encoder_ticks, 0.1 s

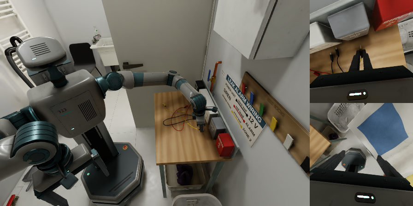R joints 115 30 -89 109 -65 95 -100, 512 -101 348, 0 0 -100, 0 -100 0, 128. L joints 29 71 -27 107 63 -96 65, 522 569 61, 12 17 -98, 66 -75 -5, 12. Torso joints 622. Base. Camera 816 -8 848, -60 44 -66, 65 76 -8
3360,2390,1031,3283,1308,3133,909,128,2383,2854,1738,3269,2766,961,2786,12,622,0,0,2048

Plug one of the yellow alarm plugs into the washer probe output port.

3360,2390,1031,3282,1308,3134,908,128,2381,2841,1746,3230,2745,975,2839,0,622,0,0,2048
